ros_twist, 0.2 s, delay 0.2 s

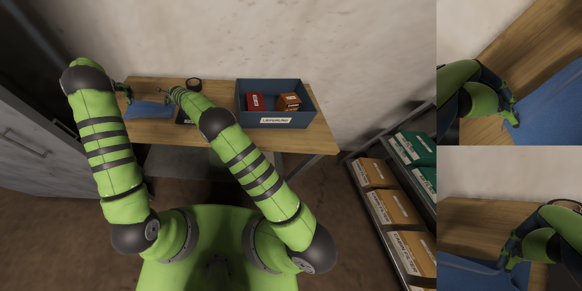R 734 373 57, 12 57 -81, 99 -2 13, 0, tips 9 44 144, 22 41 144, 6 56 143. L 719 602 52, 1 12 -99, -100 6 0, 0, tips 16 -40 145, 23 -52 143, 7 -52 146. Camera 46 8 647, 56 4 -83, 7 -100 0

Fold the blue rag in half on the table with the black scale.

right_twist: {linear: {x: 0.007, y: -0.002, z: -0.012}, angular: {x: 0.00, y: 0.03, z: -0.03}}
right_gripper: {position: 0.000}
right_thumb: {thumb_x: -0.002, thumb_y: 0.005, thumb_z: -0.003}
right_index: {index_x: 0.000, index_y: 0.000, index_z: 0.000}
right_middle: {middle_x: 0.000, middle_y: 0.000, middle_z: 0.000}
left_twist: {linear: {x: 0.006, y: 0.001, z: -0.010}, angular: {x: 0.00, y: 0.03, z: -0.02}}
left_gripper: {position: 0.000}
left_thumb: {thumb_x: 0.001, thumb_y: -0.005, thumb_z: -0.003}
left_index: {index_x: 0.000, index_y: 0.000, index_z: 0.000}
left_middle: {middle_x: -0.001, middle_y: 0.005, middle_z: -0.002}
